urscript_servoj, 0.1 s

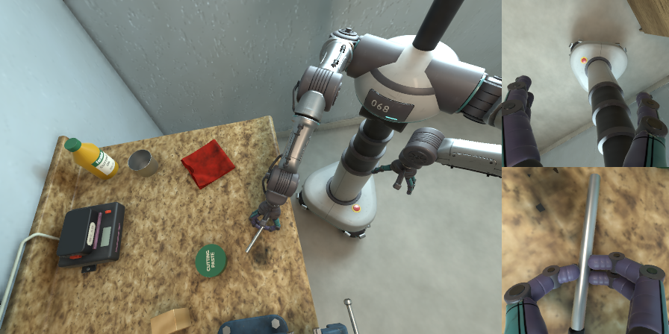R joints 113 -12 1 55 -12 -26 94, 537 -106 913, 55 -3 -84, 25 -95 20, 5, tips 0 -10 83, 8 7 84, -8 6 84. L joints 122 38 60 137 101 66 0, 224 110 921, 0 0 -100, 0 -100 0, 83, tips 0 50 96, 8 -49 97, -8 -49 97. Torso joints 302. Camera 634 33 1569, -31 -37 -88, -60 79 -12
servoj([1.9796, -0.2096, 0.0219, 0.9648, -0.2100, -0.4520, 1.6405]) # right
rq_move(238) # right
set_thumb([0.000, -0.010, 0.083]) # right
set_index([0.008, 0.007, 0.084]) # right
set_middle([-0.008, 0.006, 0.084]) # right
servoj([2.1206, 0.6625, 1.0433, 2.3929, 1.7575, 1.1537, 0.0059]) # left
rq_move(0) # left
set_thumb([0.000, 0.050, 0.096]) # left
set_index([0.008, -0.049, 0.097]) # left
set_middle([-0.008, -0.049, 0.097]) # left
set_torso([0.302])

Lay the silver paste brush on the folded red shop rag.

servoj([2.0485, -0.1864, 0.0342, 1.0969, -0.2082, -0.4170, 1.6208]) # right
rq_move(255) # right
set_thumb([0.000, -0.006, 0.080]) # right
set_index([0.008, 0.004, 0.083]) # right
set_middle([-0.008, 0.003, 0.083]) # right
